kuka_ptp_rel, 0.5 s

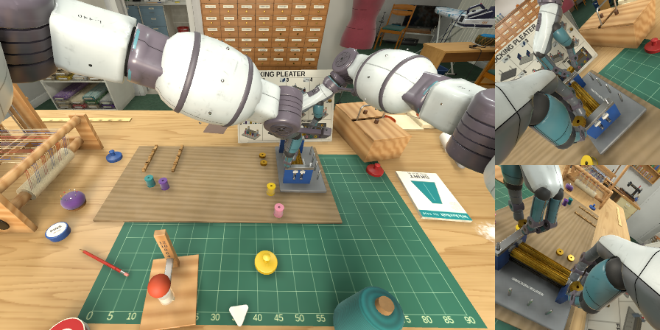R joints 108 28 -92 44 127 -76 -79, 907 -210 130, 0 -1 -100, 2 100 -1, 18, tips 22 38 153, 34 76 154, 9 77 155. L joints 129 15 -120 99 62 -51 84, 739 -132 130, 0 0 -100, -96 28 0, 18, tips 21 -38 153, 34 -76 155, 9 -76 154. Torso joints 491. Base. Head 0 41. Camera 193 0 585, 75 0 -66, 0 -100 0

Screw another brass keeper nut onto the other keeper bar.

R: PTP_REL {A1 -0.49, A2 0.91, A3 0.25, A4 1.42, A5 -0.23, A6 2.31, A7 2.38}
R: GRIP(2.6)
L: PTP_REL {A1 -0.49, A2 0.19, A3 -0.23, A4 -0.51, A5 -0.13, A6 2.07, A7 -2.69}
L: GRIP(2.3)
L: SET_index({index_x -1.0, index_y 0.2, index_z -0.2})
